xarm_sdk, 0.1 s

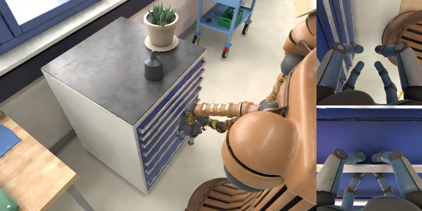R 617 -401 94, 99 0 -14, 10 71 70, 27, tips 0 -27 177, 23 0 176, 0 20 174, -21 -1 174. L 463 -149 216, 0 0 -100, -71 -71 0, 49, tips 0 34 178, 34 0 179, 0 -35 179, -35 0 179. Camera 129 574 1466, 40 -51 -77, -81 -59 -3
right.set_servo_cartesian([617.1, -401.0, 93.8, 101.2, 44.7, 97.9])
right.set_gripper_position(118)
right.move_thumb(0.0, -27.1, 177.1)
right.move_index(22.9, -0.2, 175.6)
right.move_middle(0.0, 19.7, 173.8)
right.move_ring(-20.7, -0.6, 173.7)
left.set_servo_cartesian([463.1, -149.4, 216.1, -179.8, 0.0, -45.0])
left.set_gripper_position(215)
left.move_thumb(0.0, 34.4, 178.5)
left.move_index(34.5, 0.3, 178.8)
left.move_middle(0.0, -34.7, 178.7)
left.move_ring(-34.8, 0.5, 178.5)

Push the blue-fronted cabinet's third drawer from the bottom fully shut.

right.set_servo_cartesian([616.6, -402.1, 93.8, 101.2, 44.8, 98.1])
right.set_gripper_position(326)
right.move_thumb(0.0, -47.1, 178.1)
right.move_index(46.6, 0.5, 178.8)
right.move_middle(0.0, 52.7, 178.8)
right.move_ring(-52.7, 0.4, 178.7)
left.set_servo_cartesian([462.8, -149.6, 216.1, -179.8, 0.0, -45.0])
left.set_gripper_position(216)
left.move_thumb(0.0, 34.5, 178.3)
left.move_index(34.6, 0.3, 178.7)
left.move_middle(0.0, -34.8, 178.7)
left.move_ring(-34.9, 0.5, 178.5)
